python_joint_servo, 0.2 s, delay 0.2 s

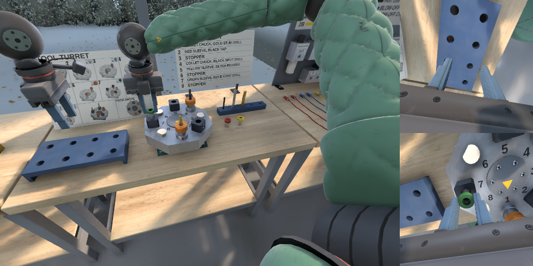R joints 120 37 -112 117 -70 77 -95, 654 -79 145, 1 0 -100, -20 -98 0, 27. L joints 118 46 -106 119 109 -85 -30, 651 154 175, 1 0 -100, -99 17 -1, 51. Torso joints 489. Base. Camera 139 -34 457, 69 -32 -65, -41 -91 0
right.servo_j([2.101, 0.645, -1.951, 2.046, -1.229, 1.342, -1.654])
right.gripper.move(0.027)
left.servo_j([2.067, 0.802, -1.854, 2.073, 1.894, -1.478, -0.529])
left.gripper.move(0.051)
torso.move(0.489)
base.move(0.000, 0.000, 0.000)

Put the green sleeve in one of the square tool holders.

right.servo_j([2.090, 0.644, -1.956, 2.052, -1.244, 1.333, -1.647])
right.gripper.move(0.001)
